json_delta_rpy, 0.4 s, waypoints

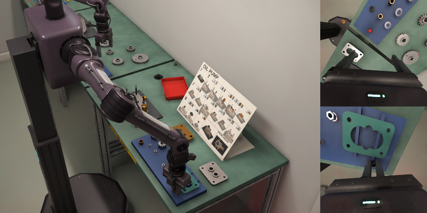R 276 -598 15, 0 0 -100, 32 -95 0, 12. L 370 352 172, 0 0 -100, 81 58 0, 110. Base. Camera -247 -1406 1256, 37 68 -63, 87 -49 0

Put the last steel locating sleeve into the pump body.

{"right": {"position": {"x": 4.0, "y": 25.5, "z": 29.1}, "rotation": {"roll": 0.0, "pitch": 0.0, "yaw": 1.0}, "grip": 0.00}, "left": {"position": {"x": -0.1, "y": -0.2, "z": 0.1}}, "base": {"forward": -0.2, "left": 0.0, "turn_left": 0.0}}
